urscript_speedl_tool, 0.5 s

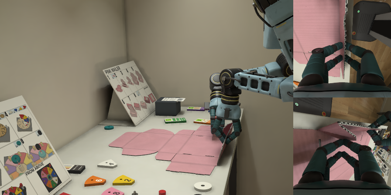R 263 418 1372, -12 74 -66, -14 -67 -73, 0, tips 19 -2 130, 19 7 131, -19 3 131, -19 -6 131. L 262 409 1226, -10 99 4, 93 10 -36, 0, tips 18 9 127, 19 -4 126, -19 -4 126, -19 9 128. Base. Camera 1263, -1 20 98, 100 4 0

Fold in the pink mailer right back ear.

speedl(in_tool([0.001, -0.077, -0.100, -0.02, -0.18, 0.21]), a=5) # right
rq_move(255) # right
set_thumb([0.000, -0.028, 0.019]) # right
set_index([0.000, 0.034, 0.030]) # right
set_middle([0.000, 0.035, 0.032]) # right
set_ring([0.000, -0.033, 0.031]) # right
speedl(in_tool([0.000, 0.000, 0.000, 0.00, 0.00, 0.00]), a=5) # left
rq_move(254) # left
set_thumb([0.000, 0.000, 0.000]) # left
set_index([0.000, 0.000, 0.000]) # left
set_middle([0.000, 0.000, 0.000]) # left
set_ring([0.000, 0.000, 0.000]) # left
set_base([0.000, 0.000, 0.000])
